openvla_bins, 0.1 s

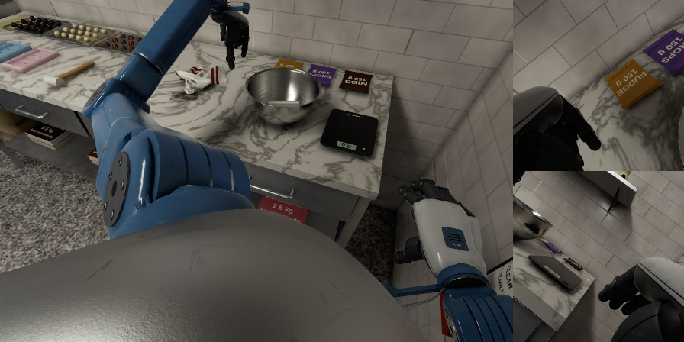R 344 122 611, 13 15 98, 18 -98 12, 136, tips 21 -15 175, 30 149 177, 6 149 178, -18 150 173, -40 147 146. L -69 -427 988, 0 68 73, -38 68 -63, 56, tips 22 -11 176, 22 -114 178, 9 -62 105, -14 -57 93, -30 -56 85. Camera 593, 0 -67 -74

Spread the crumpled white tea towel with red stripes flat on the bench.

128 128 128 128 128 128 255 128 128 128 128 128 128 128 128 128 128 128 128 128 128 128 120 127 138 127 131 131 78 128 125 128 128 128 128 128 128 128 128 128 128 128 128 128
